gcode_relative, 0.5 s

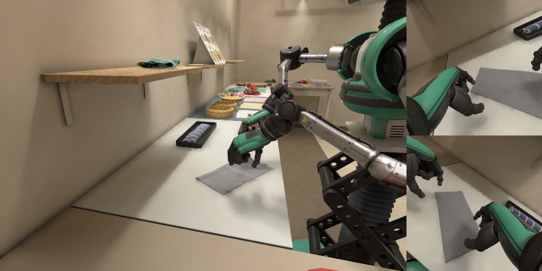R 398 58 95, -5 23 -97, 95 32 3, 35, tips 15 12 125, 15 81 125, 6 44 74, -10 40 67, -21 39 60. L 400 233 96, 10 -23 -97, -97 -24 -5, 36, tips 15 -12 124, 15 -81 125, 6 -44 75, -10 -40 66, -21 -39 60. Base. Camera 288 868 406, 34 -88 -33, -93 -36 0

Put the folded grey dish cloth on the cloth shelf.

T1 G91 G1 X43.5 Y15.8 Z-10.9 A2.3 B2.3 C19.5 S35.6
T1 M100 (ring) 0.0 0.0 -1.1
T2 G91 G1 X-11.1 Y-26.0 Z-9.2 A-3.1 B-0.2 C19.5 S35.8
